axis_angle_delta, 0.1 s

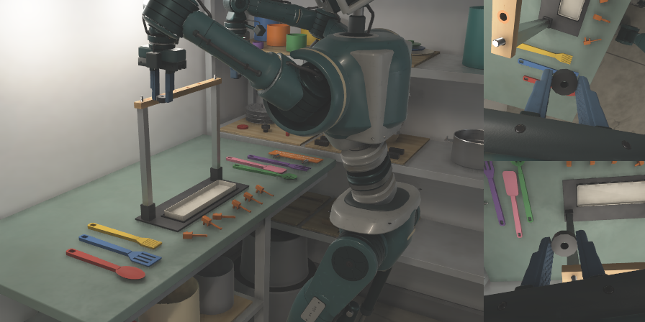R 471 -178 368, -1 -1 -100, -19 98 -1, 29. L 450 194 371, 5 -1 -100, -99 -9 -5, 29. Base. Camera -462 1265 694, 50 -80 -33, -84 -54 0

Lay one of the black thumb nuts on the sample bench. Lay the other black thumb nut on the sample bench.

right position: -2.6 -0.7 -4.0; rotation: 0.00 0.00 -1.00 7.0; gripper: 0.0
left position: -3.2 1.0 -3.6; rotation: 0.04 0.03 -1.00 10.0; gripper: 0.0
base: 0.0 0.0 0.0
